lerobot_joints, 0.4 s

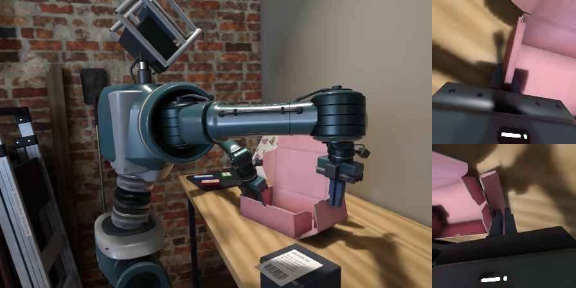R joints 94 57 -102 99 -84 78 -149, 466 -278 117, -1 9 -100, 16 -98 -9, 6. L joints 80 17 -108 107 -130 80 -71, 428 32 20, 40 7 -91, 17 -99 0, 9. Torso joints 445. Base. Camera -169 -824 404, 44 89 -14, 89 -45 -4
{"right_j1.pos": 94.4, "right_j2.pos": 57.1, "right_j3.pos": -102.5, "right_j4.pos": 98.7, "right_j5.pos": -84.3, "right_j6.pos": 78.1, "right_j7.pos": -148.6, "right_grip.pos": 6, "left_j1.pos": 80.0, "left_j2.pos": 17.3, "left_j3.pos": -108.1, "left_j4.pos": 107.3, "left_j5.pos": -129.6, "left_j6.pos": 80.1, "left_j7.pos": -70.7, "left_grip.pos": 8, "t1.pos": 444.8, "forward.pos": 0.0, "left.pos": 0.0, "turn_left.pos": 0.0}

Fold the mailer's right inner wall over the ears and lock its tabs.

{"right_j1.pos": 86.6, "right_j2.pos": 60.9, "right_j3.pos": -97.8, "right_j4.pos": 90.7, "right_j5.pos": -69.2, "right_j6.pos": 72.1, "right_j7.pos": -164.6, "right_grip.pos": 54, "left_j1.pos": 78.8, "left_j2.pos": 16.7, "left_j3.pos": -109.7, "left_j4.pos": 106.7, "left_j5.pos": -133.1, "left_j6.pos": 80.0, "left_j7.pos": -68.5, "left_grip.pos": 1, "t1.pos": 443.9, "forward.pos": 0.0, "left.pos": 0.0, "turn_left.pos": 0.0}
